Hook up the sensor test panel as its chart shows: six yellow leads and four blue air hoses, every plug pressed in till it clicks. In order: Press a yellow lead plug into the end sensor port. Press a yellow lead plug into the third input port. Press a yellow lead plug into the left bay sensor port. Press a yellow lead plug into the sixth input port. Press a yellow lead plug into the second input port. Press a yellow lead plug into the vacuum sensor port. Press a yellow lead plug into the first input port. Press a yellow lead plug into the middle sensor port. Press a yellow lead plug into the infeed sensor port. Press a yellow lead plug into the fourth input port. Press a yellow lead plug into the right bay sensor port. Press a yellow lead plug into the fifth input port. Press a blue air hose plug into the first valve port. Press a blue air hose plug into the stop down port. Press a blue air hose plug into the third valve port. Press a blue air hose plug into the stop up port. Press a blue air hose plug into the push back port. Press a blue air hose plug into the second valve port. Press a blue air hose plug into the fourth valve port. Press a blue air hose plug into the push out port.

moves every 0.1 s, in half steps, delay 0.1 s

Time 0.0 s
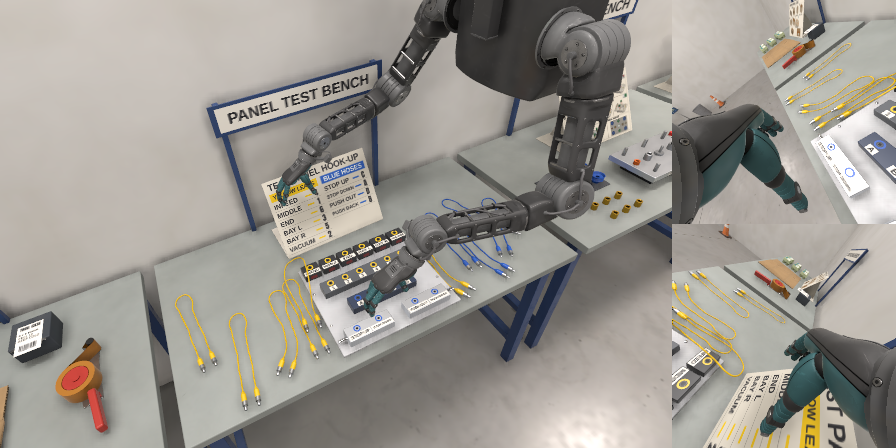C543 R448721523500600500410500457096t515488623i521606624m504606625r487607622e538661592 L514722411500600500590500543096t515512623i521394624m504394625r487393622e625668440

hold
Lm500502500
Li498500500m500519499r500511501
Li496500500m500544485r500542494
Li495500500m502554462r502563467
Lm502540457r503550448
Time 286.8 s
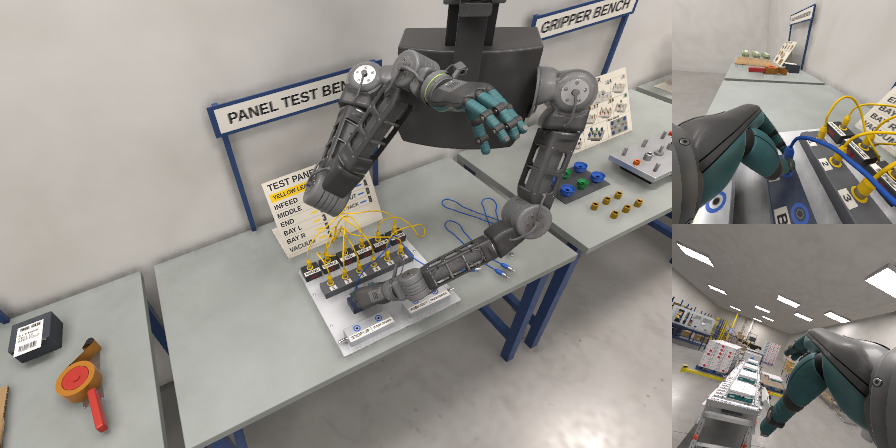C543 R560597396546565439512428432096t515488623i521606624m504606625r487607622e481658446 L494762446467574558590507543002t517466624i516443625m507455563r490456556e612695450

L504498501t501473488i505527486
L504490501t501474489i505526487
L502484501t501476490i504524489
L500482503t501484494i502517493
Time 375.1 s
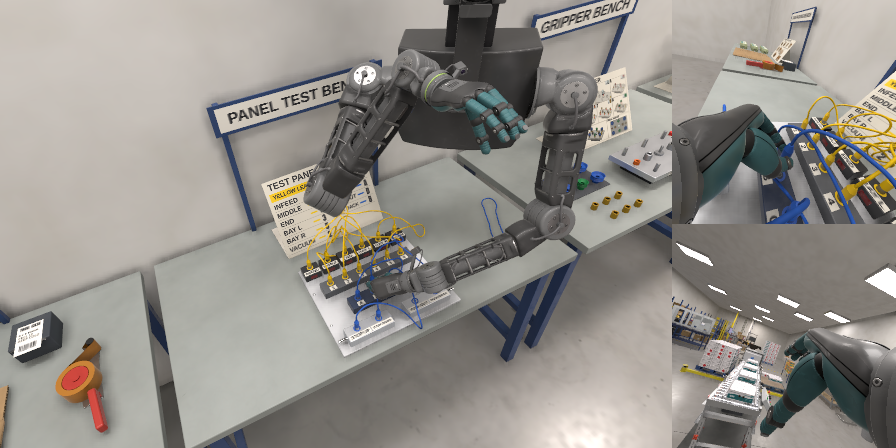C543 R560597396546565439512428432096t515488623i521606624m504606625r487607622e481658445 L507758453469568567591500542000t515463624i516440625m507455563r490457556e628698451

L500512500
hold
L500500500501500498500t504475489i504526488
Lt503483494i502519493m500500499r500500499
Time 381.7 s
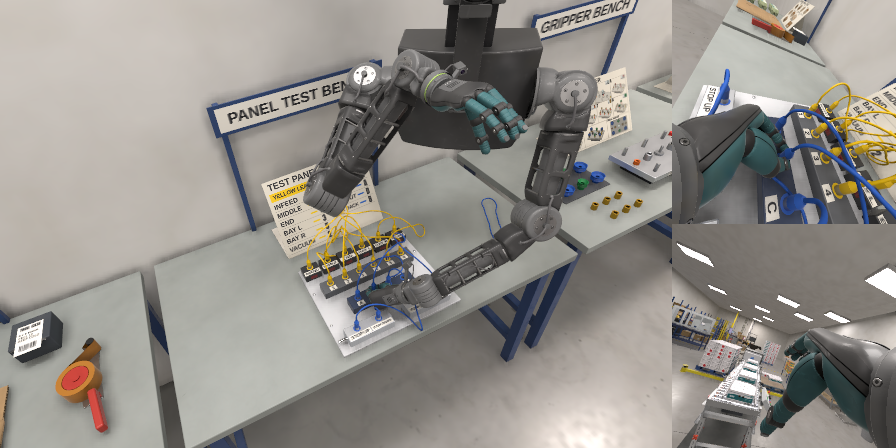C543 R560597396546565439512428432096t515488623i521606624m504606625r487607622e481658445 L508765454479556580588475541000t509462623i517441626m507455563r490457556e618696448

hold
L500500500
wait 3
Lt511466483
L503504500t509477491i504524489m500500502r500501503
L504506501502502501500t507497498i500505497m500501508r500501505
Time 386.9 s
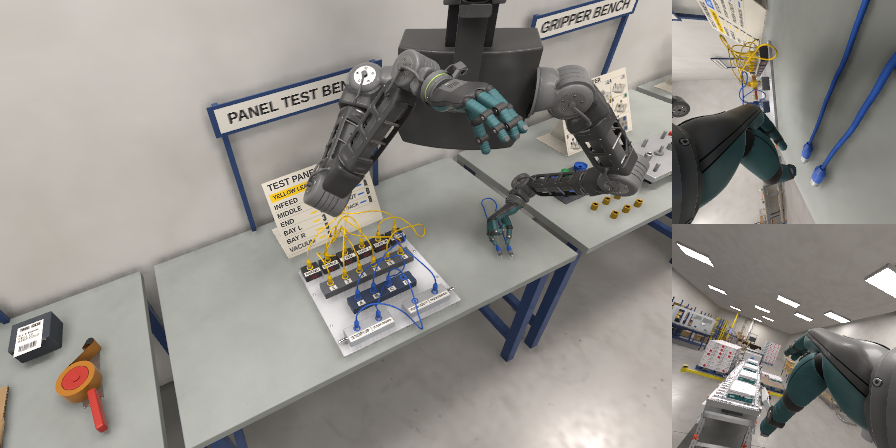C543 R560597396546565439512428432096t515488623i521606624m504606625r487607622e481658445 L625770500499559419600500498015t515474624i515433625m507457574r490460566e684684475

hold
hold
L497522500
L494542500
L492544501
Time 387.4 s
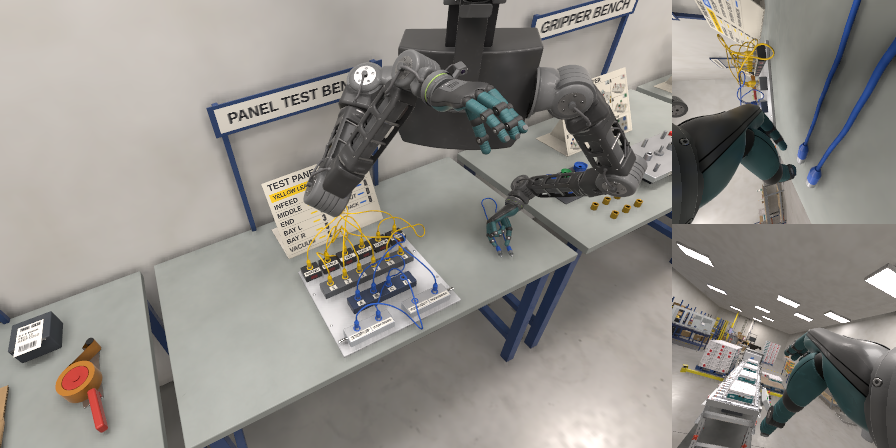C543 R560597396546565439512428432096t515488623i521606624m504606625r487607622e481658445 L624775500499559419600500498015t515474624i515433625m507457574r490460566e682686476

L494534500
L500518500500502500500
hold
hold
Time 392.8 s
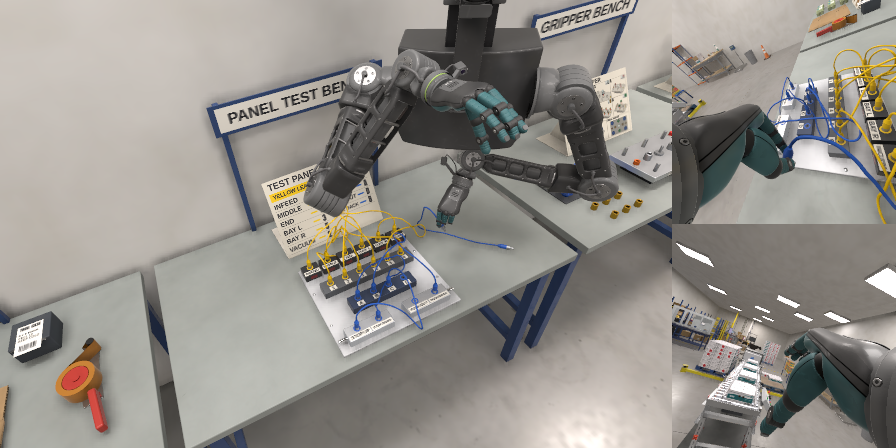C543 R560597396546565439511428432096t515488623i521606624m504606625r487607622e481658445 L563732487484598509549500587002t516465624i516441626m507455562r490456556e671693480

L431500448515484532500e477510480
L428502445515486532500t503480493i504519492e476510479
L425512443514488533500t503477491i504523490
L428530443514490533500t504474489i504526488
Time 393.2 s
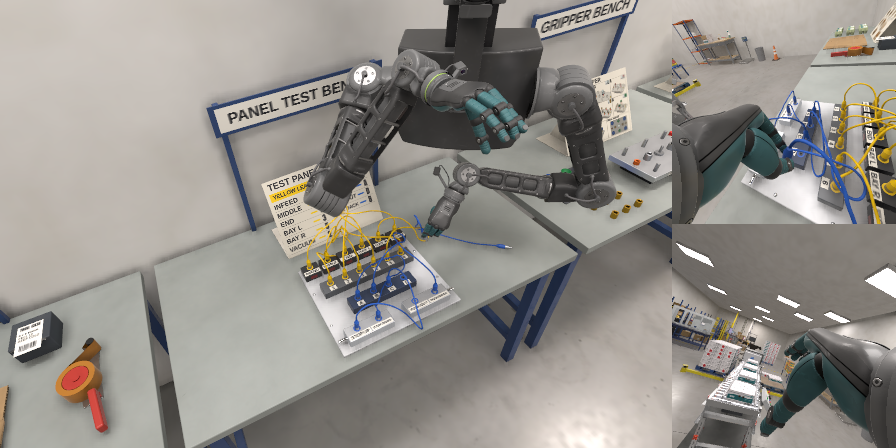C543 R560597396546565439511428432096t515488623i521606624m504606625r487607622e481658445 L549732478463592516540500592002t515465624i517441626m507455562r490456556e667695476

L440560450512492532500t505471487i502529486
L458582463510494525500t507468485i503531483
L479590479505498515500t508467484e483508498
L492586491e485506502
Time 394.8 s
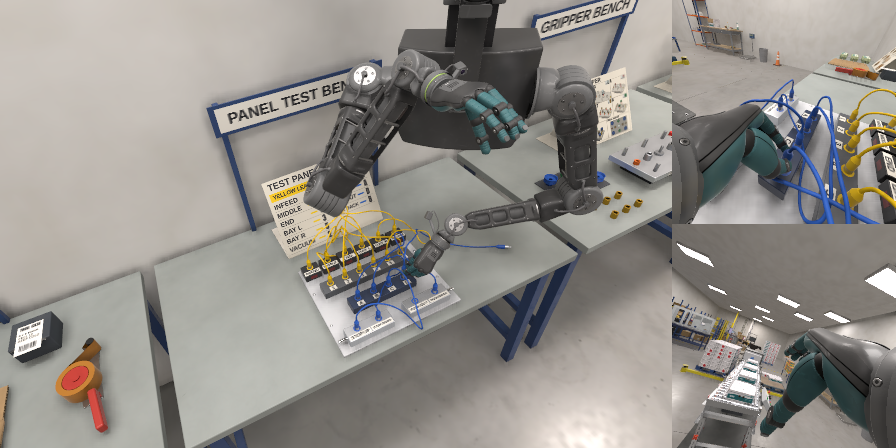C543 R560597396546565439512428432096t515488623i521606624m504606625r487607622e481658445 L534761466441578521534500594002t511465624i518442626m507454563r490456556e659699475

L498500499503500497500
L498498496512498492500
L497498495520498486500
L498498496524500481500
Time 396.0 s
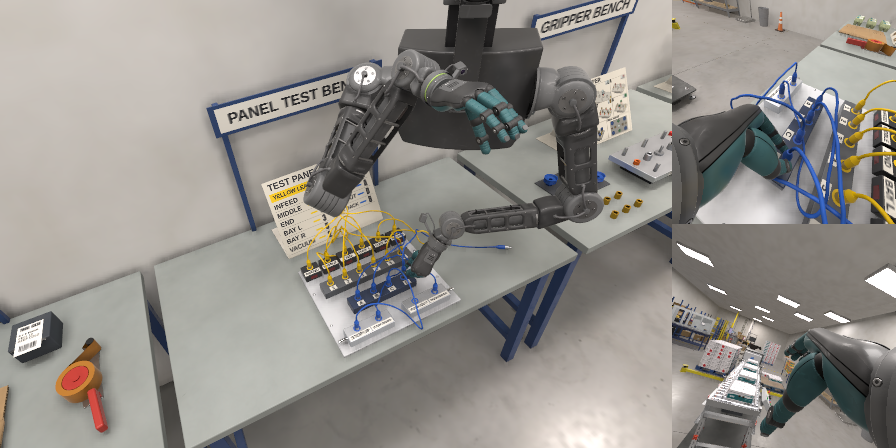C543 R560597396546565439512428432096t515488623i521606624m504606625r487607622e481658445 L534760466452580537533477592002t511466624i516443626m507454563r490456556e655699467

hold
hold
hold
hold
hold
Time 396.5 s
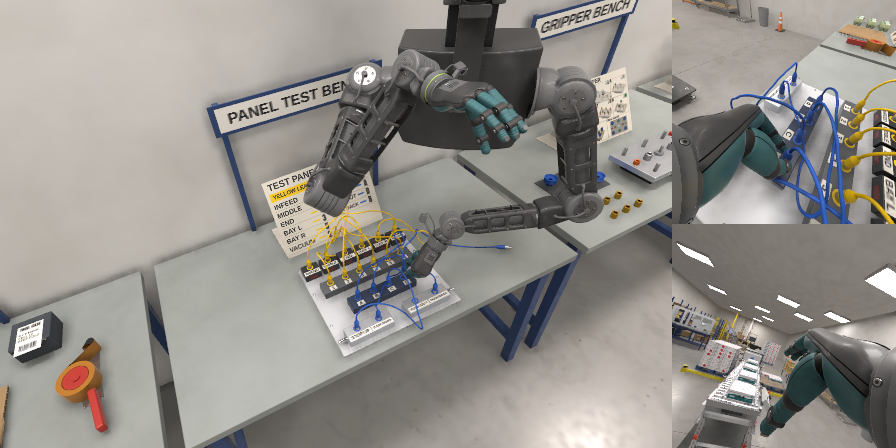C543 R560597396546565439512428432096t515488623i521606624m504606625r487607622e481658445 L534760466452580537533477592002t511466624i516443626m507454563r490456556e655699467

hold
hold
hold
hold
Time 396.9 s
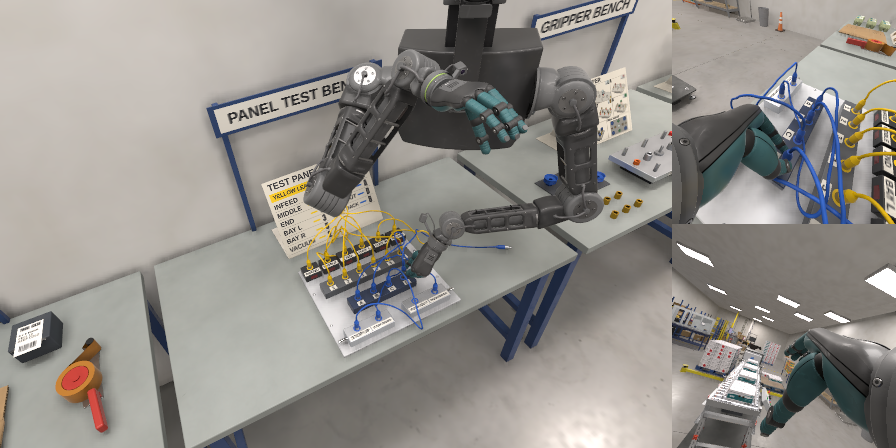C543 R560597396546565439512428432096t515488623i521606624m504606625r487607622e481658445 L534760466452580537533477592002t511466624i516443626m507454563r490456556e655699467

hold
hold
hold
hold
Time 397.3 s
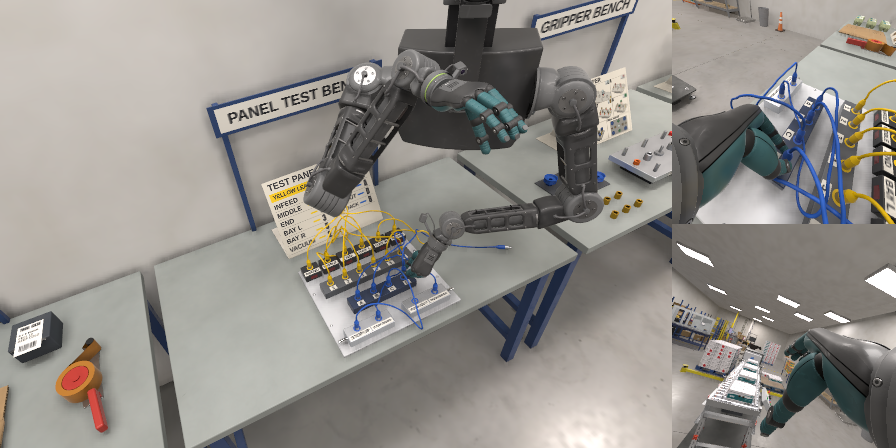C543 R560597396546565439512428432096t515488623i521606624m504606625r487607622e481658445 L534760466452580537533477592002t511466624i516443626m507454563r490456556e655699467

L497500500
L496500502
L496504502
L499508502
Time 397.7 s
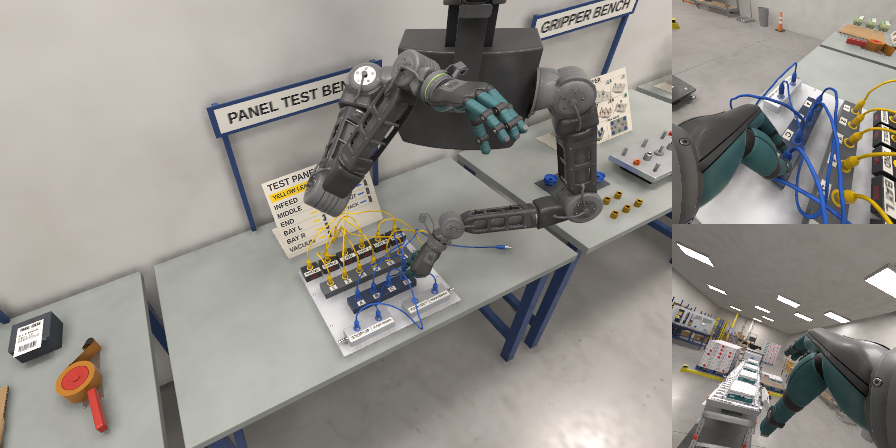C543 R560597396546565439512428432096t515488623i521606624m504606625r487607622e481658445 L534760466452580537533477592002t511466624i516443626m507454563r490456556e655699467

L500510500
L500512500
L502512501t505478493i503520492
Lt505475491i504523490
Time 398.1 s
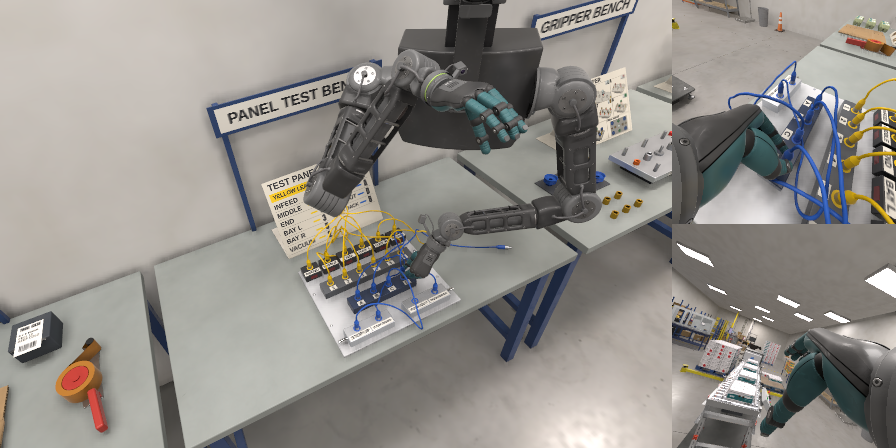C543 R560597396546565439512428432096t515488623i521606624m504606625r487607622e481658445 L533762466452579537533477592003t512466624i516443625m507454563r490456556e654699468

Lt505472489i505525488
Lt506469487i506528486
Lt506466485i505531484
Lt506464483i506532482
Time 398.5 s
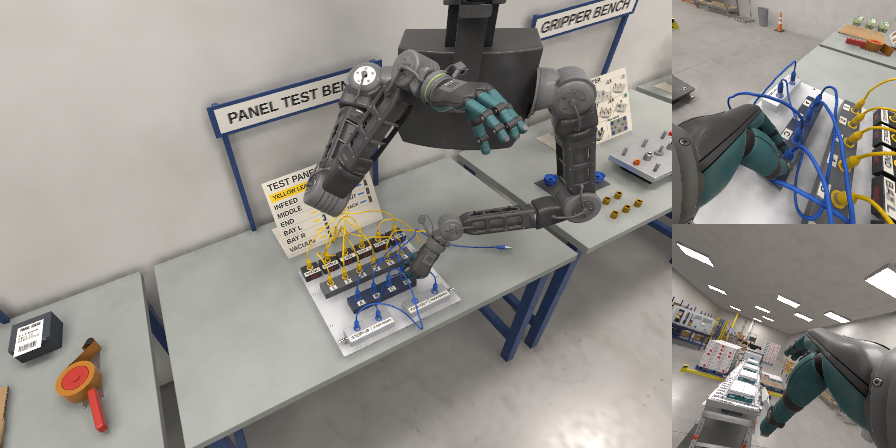C543 R560597396546565439512428432096t515488623i521606624m504606625r487607622e481658445 L533762466452579537533477592002t513466624i517444625m507454563r490456556e654699468

hold
L504506501t506467485i505530484
L504500501t506469487i505528486e501498493
L506494500499500502500t505471488i504526487
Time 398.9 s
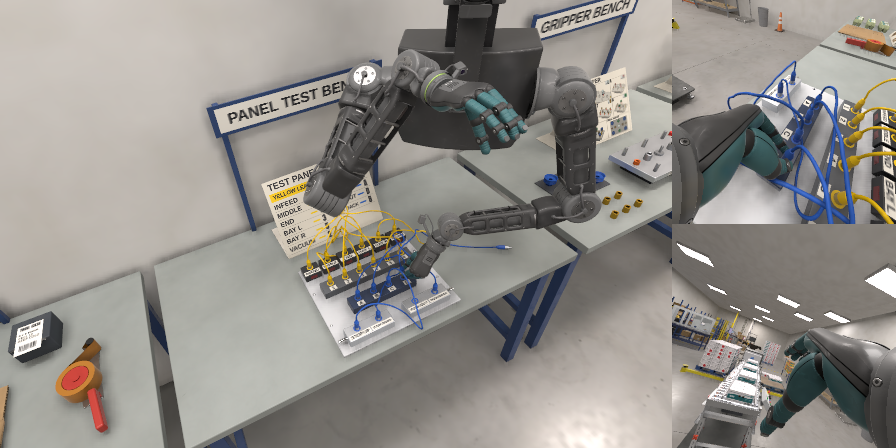C543 R560597396546565439512428432096t515488623i521606624m504606625r487607622e481658445 L533762466452579537533477592002t512466624i517444625m507454563r490456556e654699467

L506494500498500514500t506472489i504525488
L507494501499500526500t506477492i503521491
L510498501499500531500t507478493i503520492
L506498500499500528500t506483495i501516494
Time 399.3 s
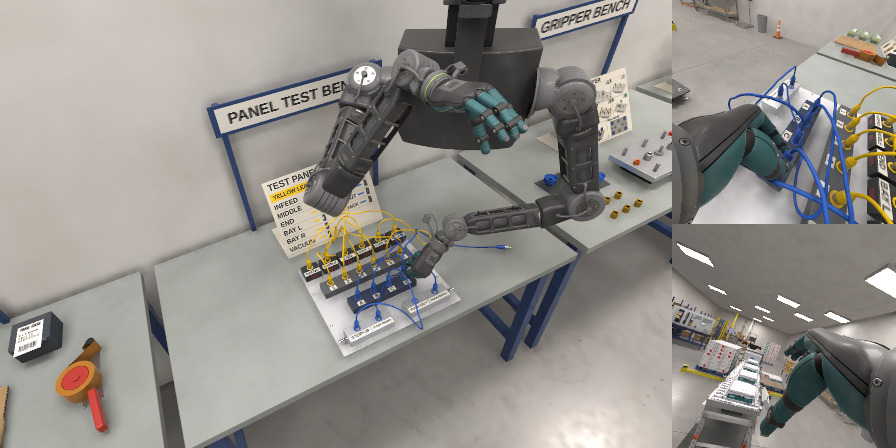C543 R560597396546565439512428432096t515488623i521606624m504606625r487607622e481658445 L534760466445575536535481592002t511466624i518444626m507454563r490456556e658698469

L503502503t506484495i501515494
L500504500500500506500t506486496i502512496
Lt505486496
hold
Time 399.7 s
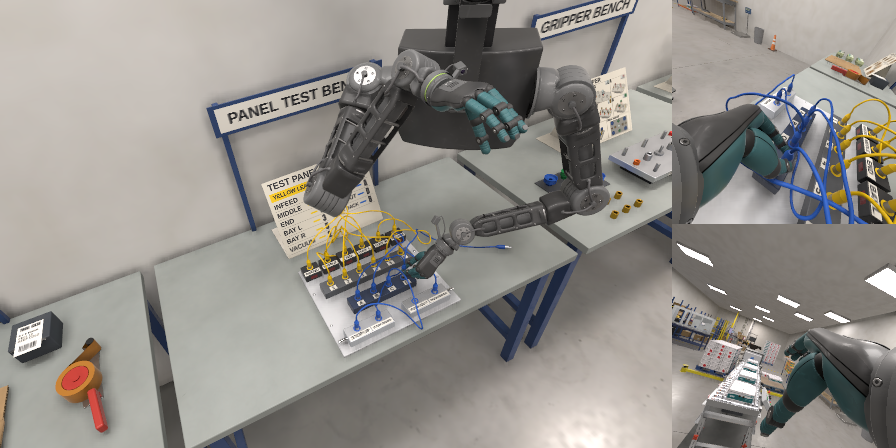C543 R560597396546565439512428432096t515488623i521606624m504606625r487607622e481658445 L534760466435567536537486592002t512466625i517443626m507454563r490456556e661697473

hold
hold
Lt505484496i502515495m500501500
L501500498t505482494i502517493
L501504498t505481494i502518493
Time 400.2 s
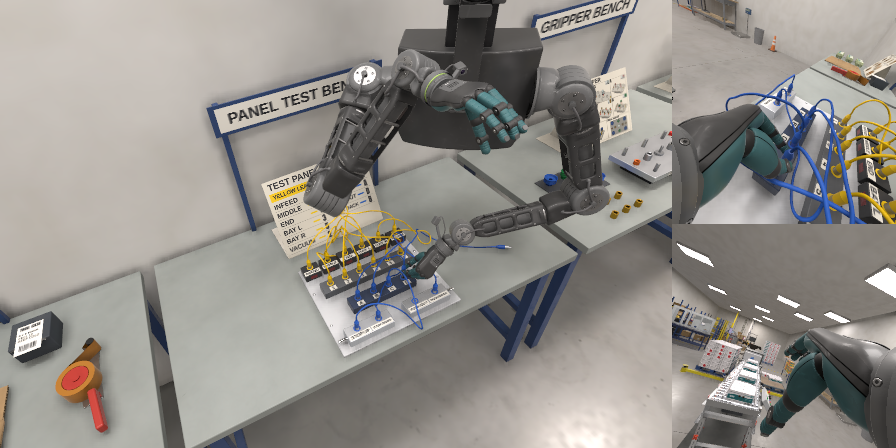C543 R560597396546565439512428432096t515488623i521606624m504606625r487607622e481658445 L534760466435567536537486592002t512466625i517442626m507455563r490456556e661697473

L501510498
L501514498
L501514498
Lt505479493i503519492
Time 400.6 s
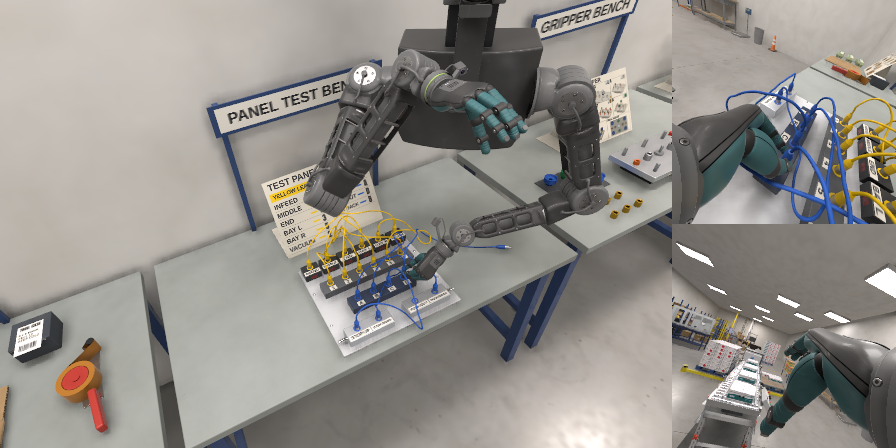C543 R560597396546565439512428432096t515488623i521606624m504606625r487607622e481658445 L535762466435567536537486592002t511466625i516443626m507455563r490456556e661697474

L503506500t505476491i504523490
Lt506472489i505526488
Lt506469487i505528486
Lt507467485i505531484
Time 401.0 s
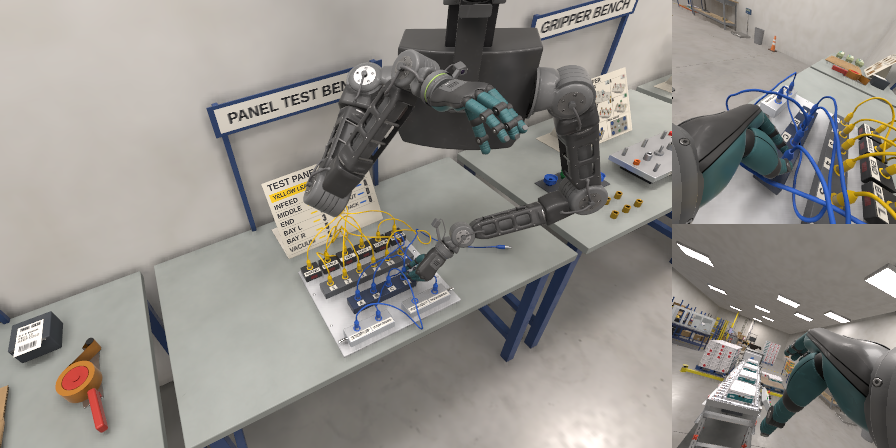C543 R560597396546565439512428432096t515488623i521606624m504606625r487607622e481658445 L535763466435567536537486592002t512466625i517443626m507455563r490456556e661698474

L500504500t507464483i506534482
L500504500501500498500t508462482i506535480
L498504499503500497500t509462481i507536479
L500502497504500495500
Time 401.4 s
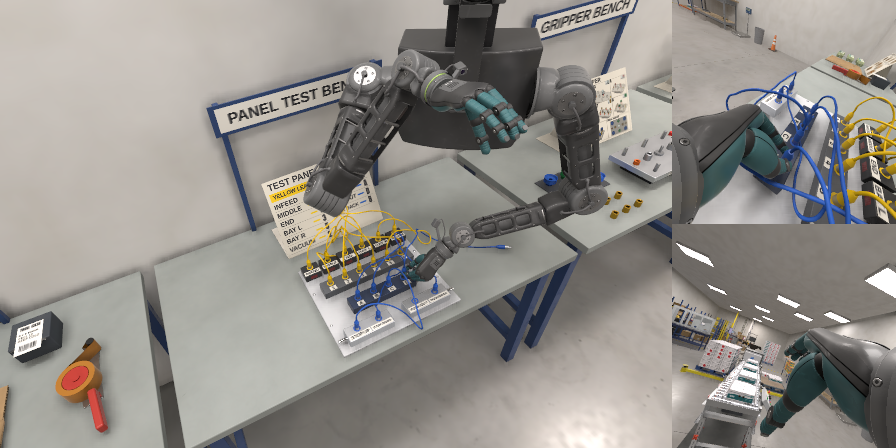C543 R560597396546565439512428432096t515488623i521606624m504606625r487607622e481658445 L535763466435567536537486592001t511465625i517444626m507455563r490456556e661698474

L501504498501500496500
L504506501497500500500
L505508504495500503500e502500510
L507512504492500503500e502500515
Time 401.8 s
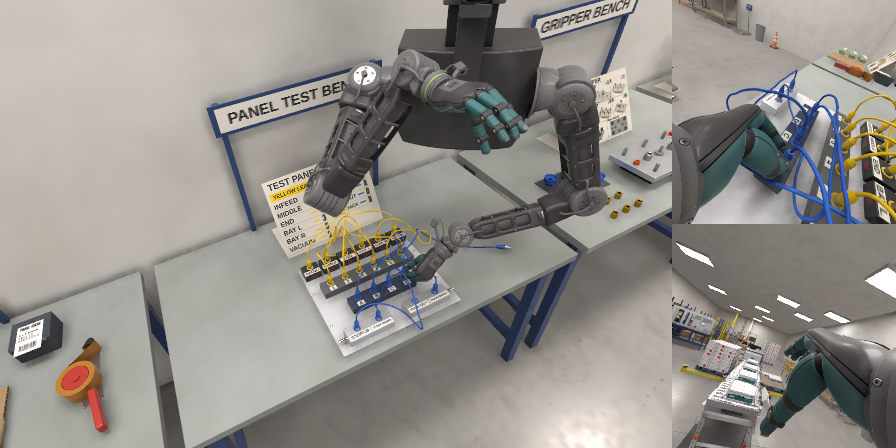C543 R560597396546565439512428432096t515488623i521606624m504606625r487607622e481658445 L534763466436568536536485592001t511465625i517444626m507455563r490456556e660698473

L511518502492500503500e503502527
L513524503493500502500
L513530503494500500500
L513532506
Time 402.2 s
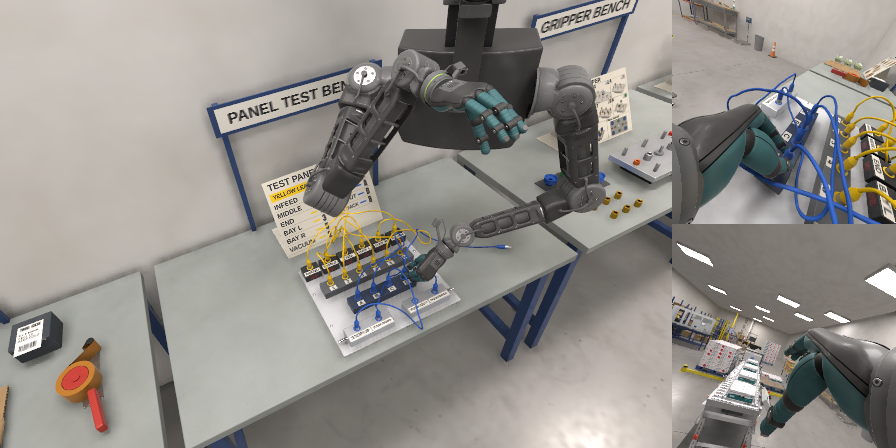C543 R560597396546565439512428432096t515488623i521606624m504606625r487607622e481658445 L535764466434568532537492593001t513465625i517443626m507455563r490456556e661698477

hold
L509520505503500497500
L503512503509500492500
L500506500512502489500
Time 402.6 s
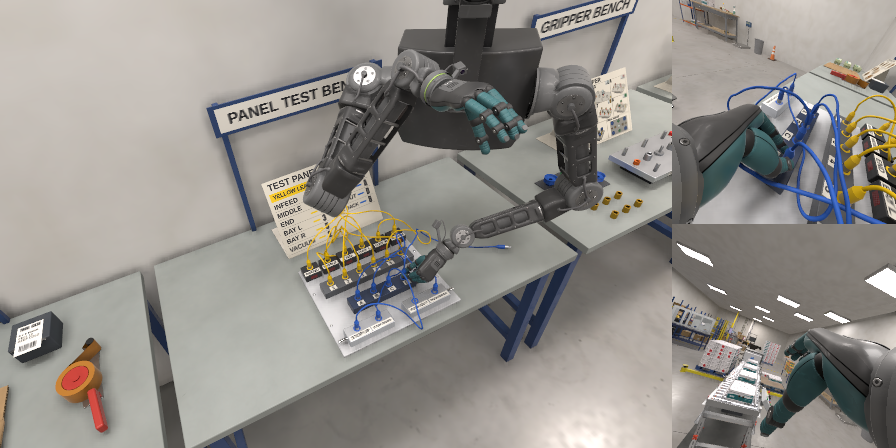C543 R560597396546565439512428432096t515488623i521606624m504606625r487607622e481658445 L535765466433567531536493593001t515465625i517443626m507455563r490456556e661698479

L502506501509502492500
hold
hold
L502500501500500500500
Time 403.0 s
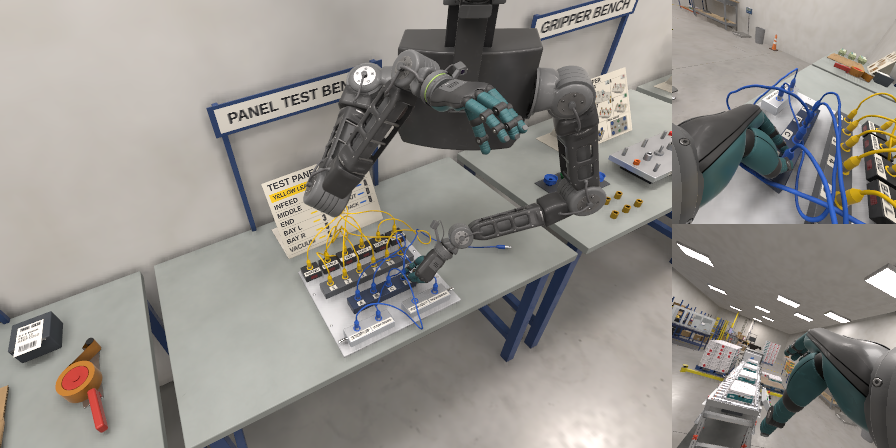C543 R560597396546565439512428432096t515488623i521606624m504606625r487607622e481658445 L535765466436568535536486592001t513465625i517443626m507455563r490456556e660698474

hold
hold
hold
L500500500500500500500
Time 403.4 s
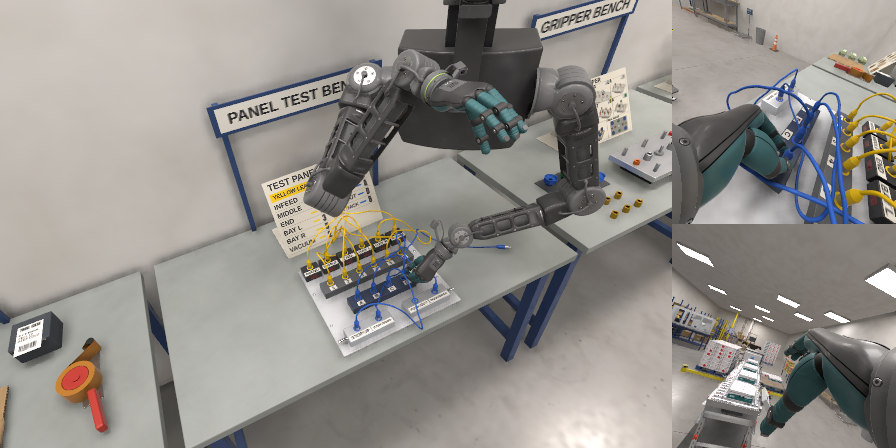C543 R560597396546565439512428432096t515488623i521606624m504606625r487607622e481658445 L534765466436569535536487592001t512465625i516443626m507455563r490456556e660698474

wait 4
L502502501t505477492i504522491
L503506503t500498499i500502499
L503508503503502500500t500502500i500498500
L503508503t500504500i500497500
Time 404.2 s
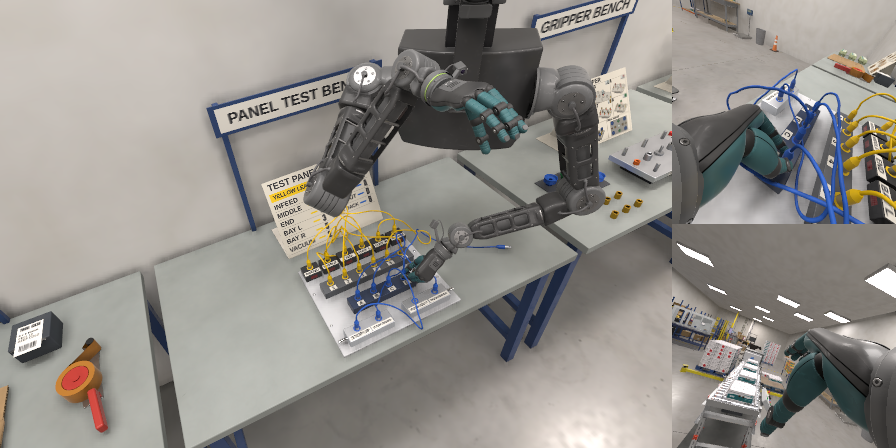C543 R560597396546565439512428432096t515488623i521606624m504606625r487607622e481658445 L534765466436569535536487592002t512466625i516442626m507455563r490456556e660698475

L504506501t501508500i500493500m500500502r500501502
Lt502508500i500491499m500501505r500502506
Lt502505499i499491498m500501504r500503507
Lt501501499i499497499m499501507r500502506
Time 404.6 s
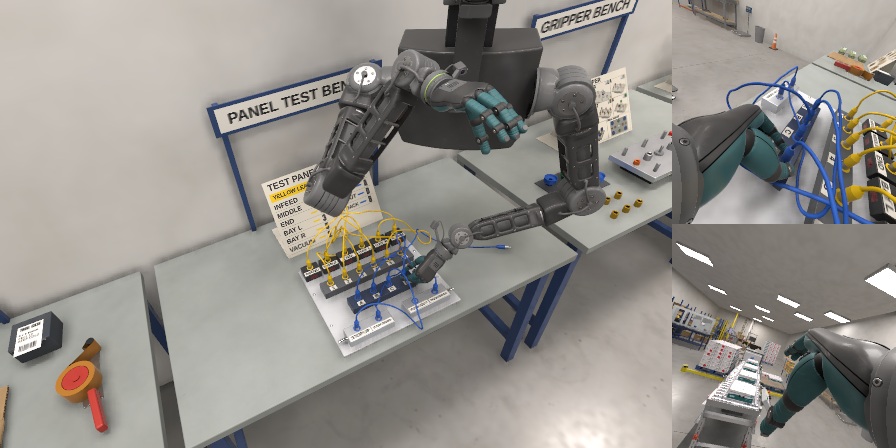C543 R560597396546565439512428432096t515488623i521606624m504606625r487607622e481658445 L535766466437569536537486592015t514474625i516433626m507456566r490458560e660698474

Lt501499500m499500506r500501504
Li500502501m500500503
Lm500500502r500500502
Lm500500502
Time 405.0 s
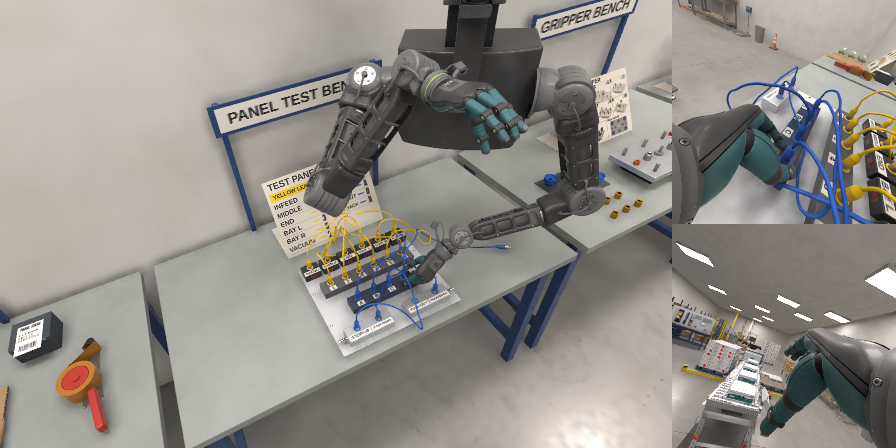C543 R560597396546565439512428432096t515488623i521606624m504606625r487607622e481658445 L535766466437569536537486592015t515474624i515431626m506457572r490460565e660698474

L507494495
L520478489m500500502
L535456491498500499500
L546434503495502493500
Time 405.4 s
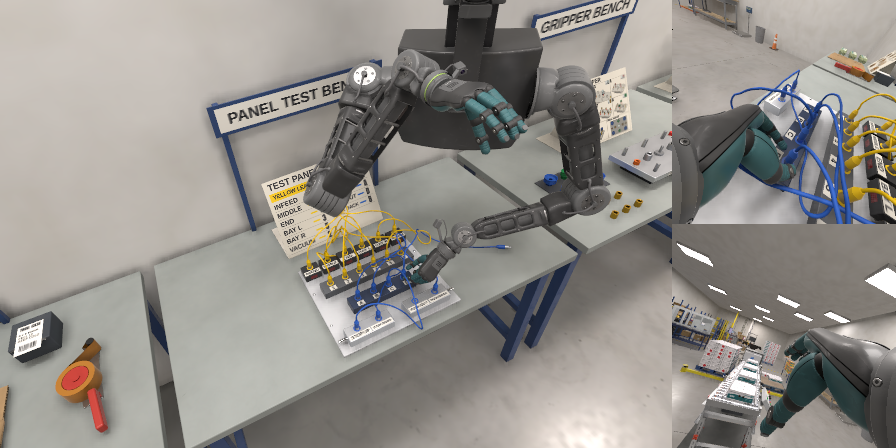C543 R560597396546565439512428432096t515488623i521606624m504606625r487607622e481658445 L538762465437569535536486592014t515474624i515432626m506457574r490460566e662697473

L543422527492506485500e547474477
L531420553488510477500
L518426571485514471500
L511436579484514470500
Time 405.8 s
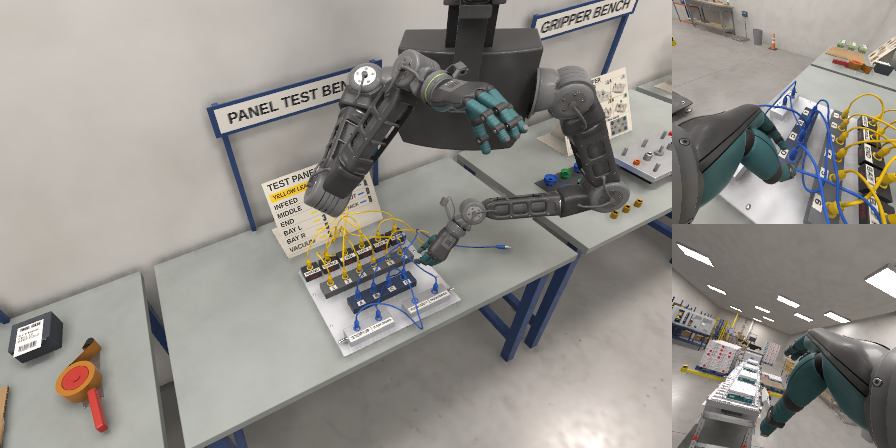C543 R560597396546565439512428432096t515488623i521606624m504606625r487607622e481658445 L547745474451581533540488591014t515474624i515432626m506457574r490460566e671693470

L515448574482516469500
L525460569482516469500e479514524
L538476563482518471500
L550492552481520473500
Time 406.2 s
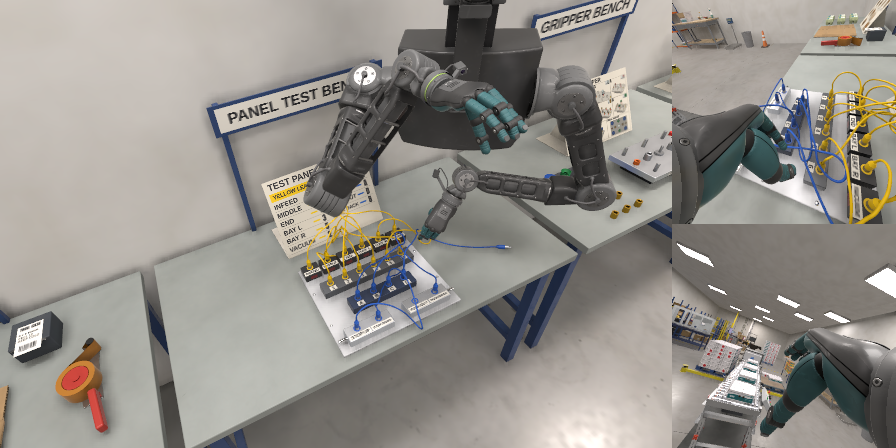C543 R560597396546565439512428432096t515488623i521606624m504606625r487607622e481658445 L552737487471592526547490588014t515474624i515432626m506457574r490460566e668695475

L558504543481520473500
L556510536481520473500
L552512532480520474500
L552512529479522476500e507496504
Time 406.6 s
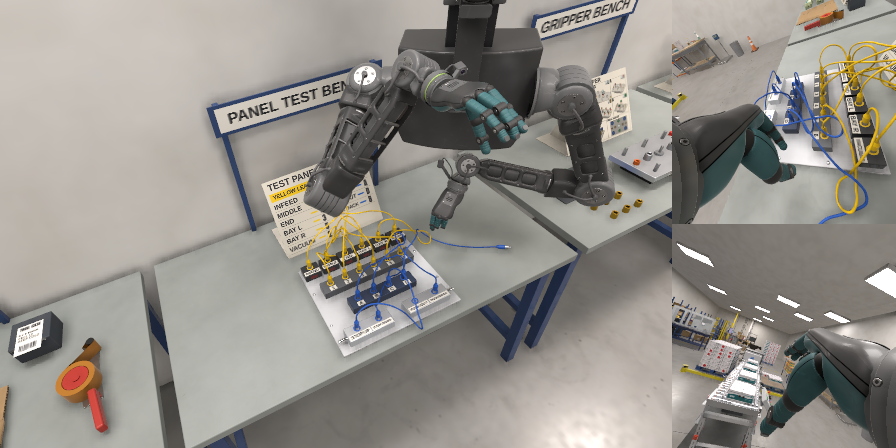C543 R560597396546565439512428432096t515488623i521606624m504606625r487607622e481658445 L565738495494599515558491581014t515474624i515432626m506457574r490460566e669694479

L554514529480522477500e510494501
L554514529479522479500e510494504
L553514530477524480500
L552514529477524480500
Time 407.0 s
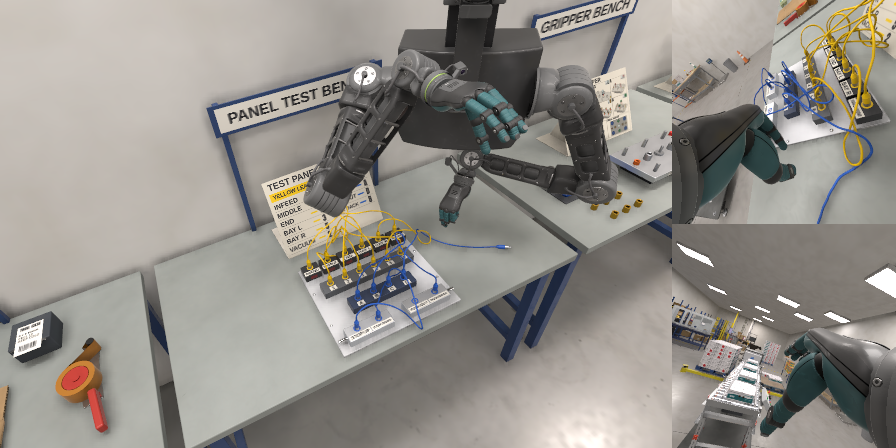C543 R560597396546565439512428432096t515488623i521606624m504606625r487607622e481658445 L577741501511599498569494572014t515474624i515432626m506457574r490460566e672693479

L551516526477524480500
L550516528478524483500
L550516528476524485500
L551516526475526486500
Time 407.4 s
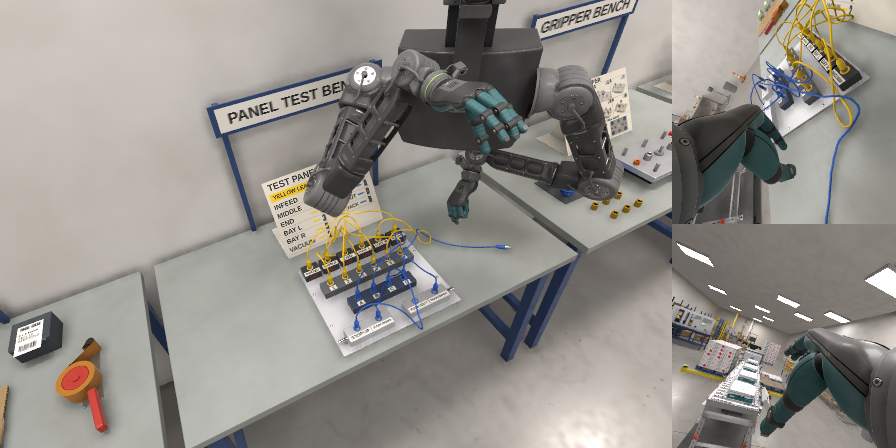C543 R560597396546565439512428432096t515488623i521606624m504606625r487607622e481658445 L589744506522595478580495559014t515474624i515432626m506457574r490460566e675691481

L553518525476526487500e512492495
L557518523475526489500
L558516519477526490500
L561516516477528490500
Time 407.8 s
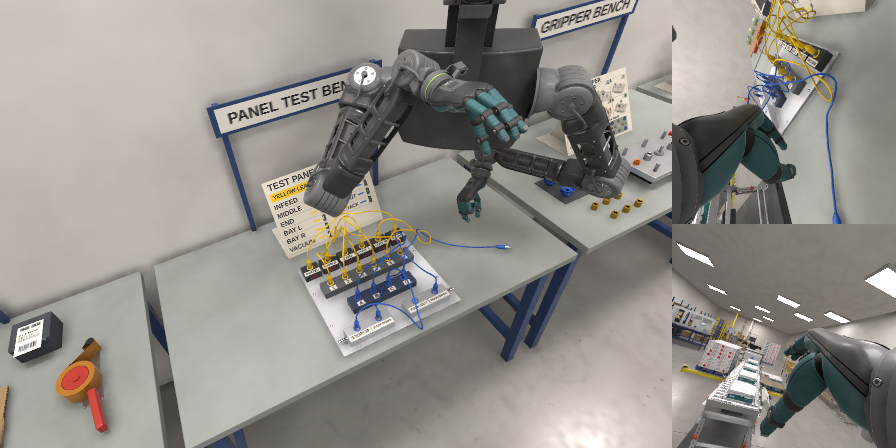C543 R560597396546565439512428432096t515488623i521606624m504606625r487607622e481658445 L600747511524587457590497543014t515474624i515432626m506457574r490460566e677689481

L562518509475528492500e531476501
L561520500476528495500e535472499
L563522491477528496500
L565522483476528497500
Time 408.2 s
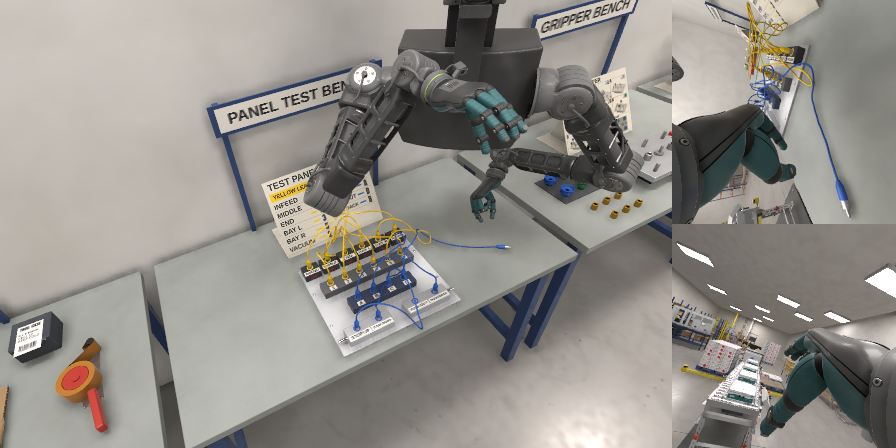C543 R560597396546565439512428432096t515488623i521606624m504606625r487607622e481658445 L614751511517576437597498524014t515474624i515432626m506457574r490460566e684684480

L566522473474528499500e534466482
L567522466476528500500e537460482
L564522460479526500500
L555518458484518500500
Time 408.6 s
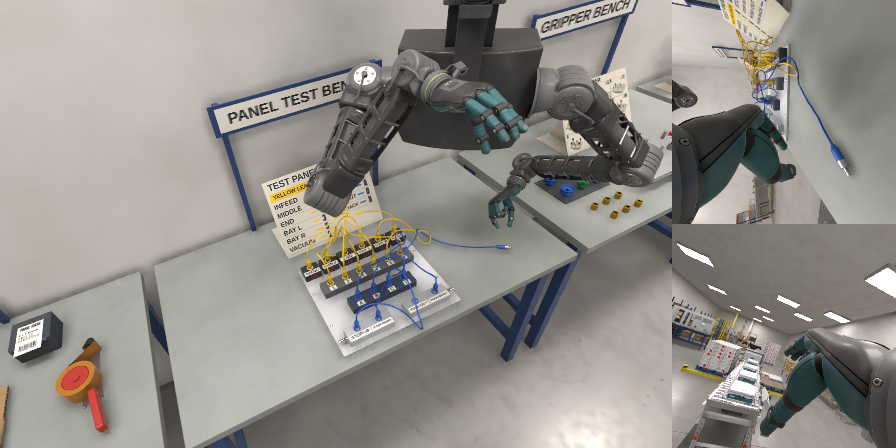C543 R560597396546565439511428432096t515488623i521606624m504606625r487607622e481658445 L627755504502563423600500503014t515474624i515432626m506457574r490460566e691677476

L540514469492510501500
L520510486
L505508497
hold
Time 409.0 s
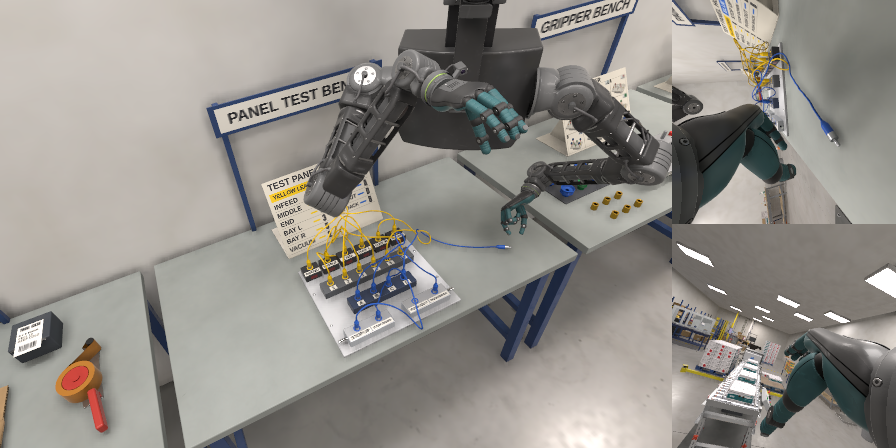C543 R560597396546565439511428432096t515488623i521606624m504606625r487607622e481658445 L634757499497559419600500496014t515474624i515432626m506457574r490460566e694673472

hold
hold
L497484500506488500500
L496470499511476499500
L496466499513470501500
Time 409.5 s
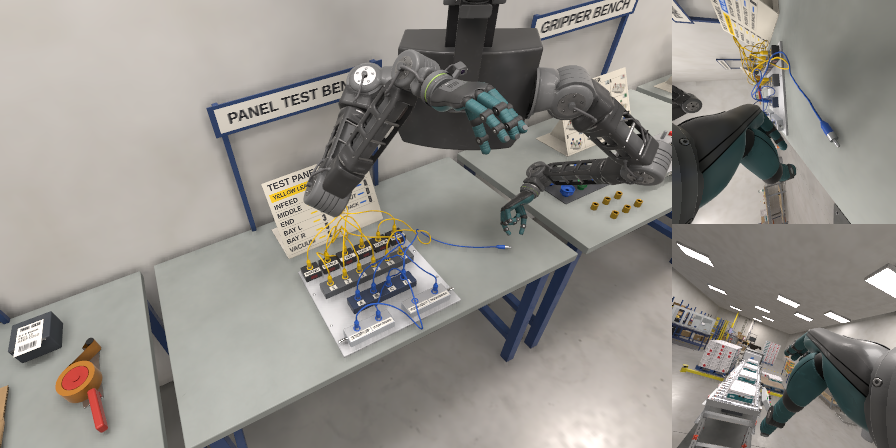C543 R560597396546565439512428432096t515488623i521606624m504606625r487607622e481658445 L634757499500560420600500499014t515474624i515432626m506457574r490460566e694673472

L496470499511470502500
L497472497511470502500
L497474497511470502500
L497474497511470502500
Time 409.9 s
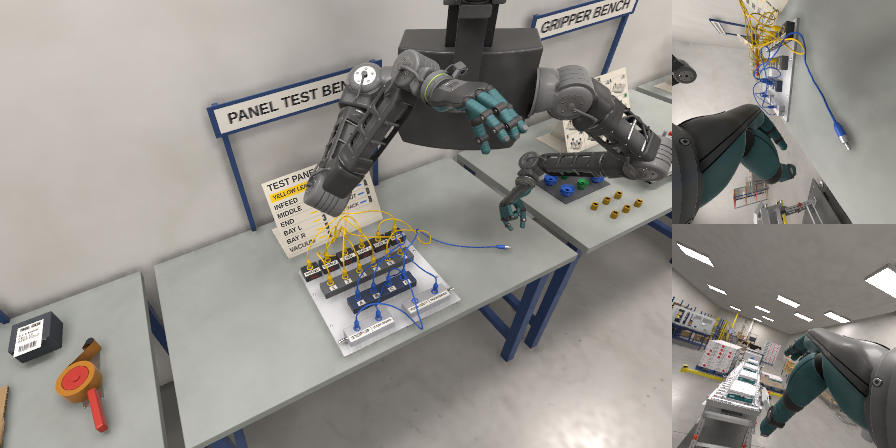C543 R560597396546565439512428432096t515488623i521606624m504606625r487607622e481658445 L634750499516567428598500522014t515474624i515432626m506457574r490460566e696671474

L496474499512470505500
L497474497510470506500e500500503
L497472497510470506500
L497468497510470506500
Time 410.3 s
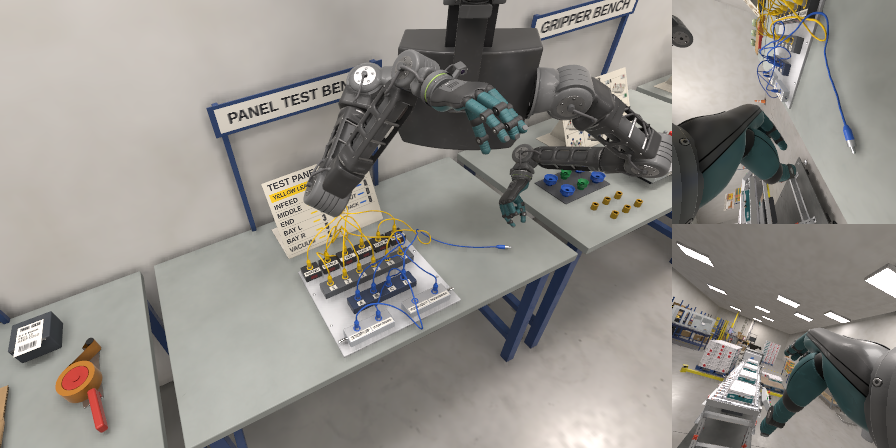C543 R560597396546565439511428432096t515488623i521606624m504606625r487607622e481658445 L634745499529574439590500543014t515474624i515432626m506457574r490460566e697670476

L500466497509472505500
L500476497506482502500
hold
hold
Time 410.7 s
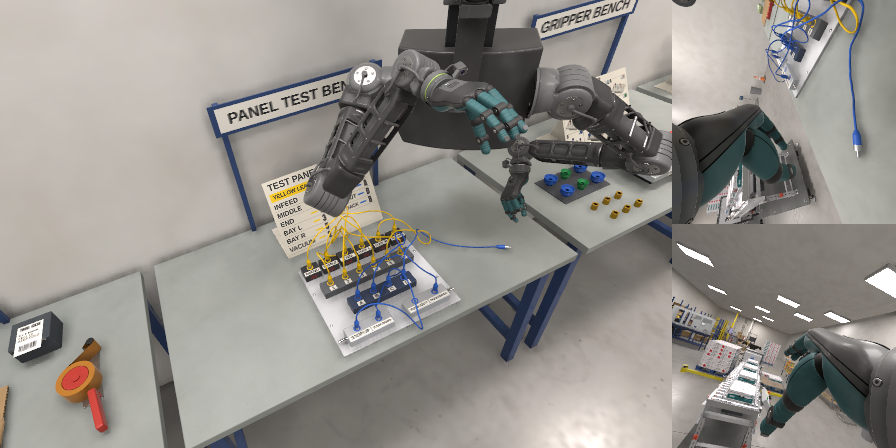C543 R560597396546565439512428432096t515488623i521606624m504606625r487607622e481658445 L634739499537579451580500559014t515474624i515432626m506457574r490460566e698669477

hold
B497503505
B490512519
B481523537
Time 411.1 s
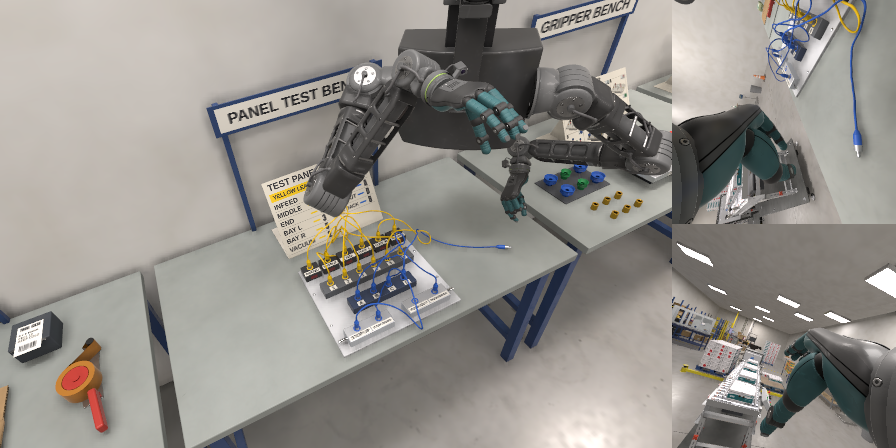C543 R561597396546565439512428432096t515488623i521606624m504606625r487607622e481658445 L634739499537579451580500560014t515474624i515432626m506457574r490460566e698669478

B475532550
B475534551
L501500498 B480528542
B490516524
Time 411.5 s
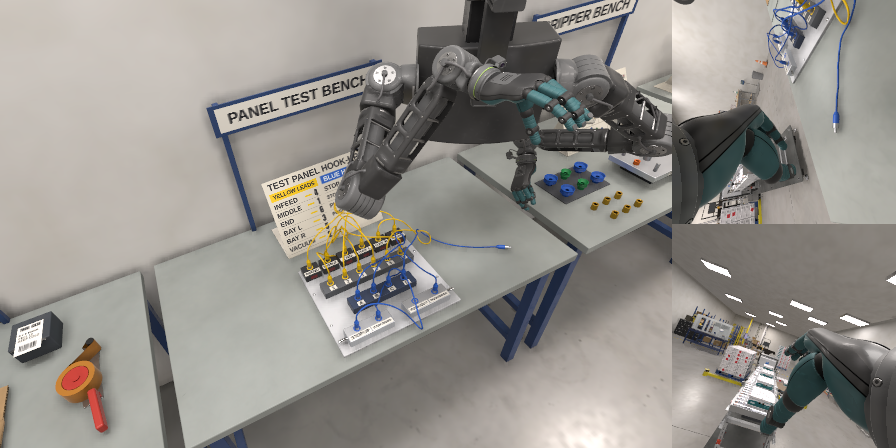C543 R593597403555565447522428434096t515488623i521606624m504606625r487607622e509658439 L651739515544579457570499571014t515474624i515432626m506457574r490460566e718669506

hold
hold
hold
hold
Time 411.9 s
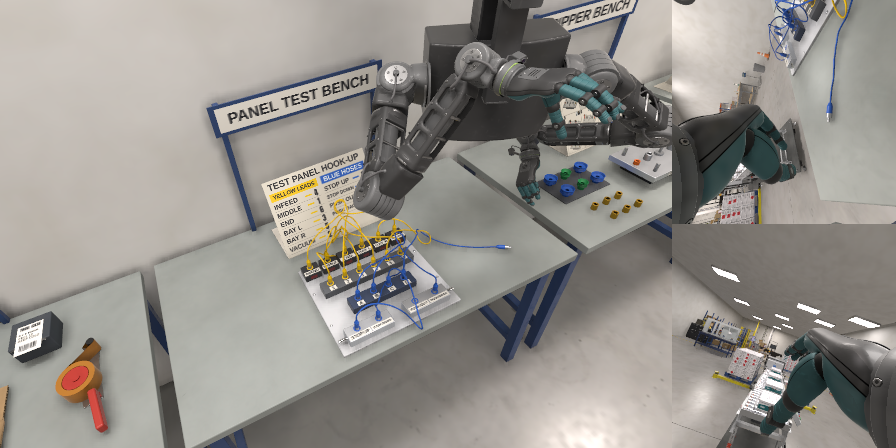C543 R598597404556565448523428435096t515488623i521606624m504606625r487607622e511658438 L653739518545579458569500573014t515474624i515432626m506457574r490460566e720669508

hold
hold
hold
hold
